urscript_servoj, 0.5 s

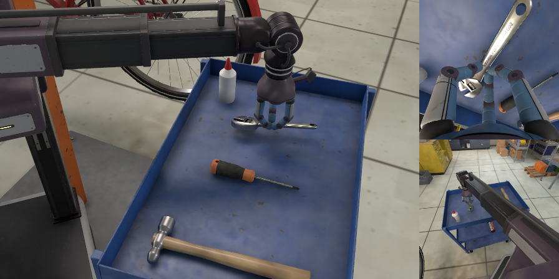R joints -76 153 153 -1 -89 102, 259 726 850, 0 1 -100, 90 -44 0, 6, tips 0 -21 146, 5 2 145, -5 2 145. Torso joints 617. Camera 1003 281 1591, -68 26 -68, 35 94 1
servoj([-1.3268, 0.153, 0.153, -0.0248, -1.5550, 1.7775])
rq_move(245)
set_thumb([0.000, -0.021, 0.146])
set_index([0.005, 0.002, 0.145])
set_middle([-0.005, 0.002, 0.145])
set_torso([0.617])

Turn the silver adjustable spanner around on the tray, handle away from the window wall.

servoj([-1.3287, 0.152, 0.152, -0.0235, -1.5623, 1.9466])
rq_move(234)
set_thumb([0.000, -0.004, 0.137])
set_index([-0.017, -0.010, 0.127])
set_middle([0.016, -0.010, 0.128])
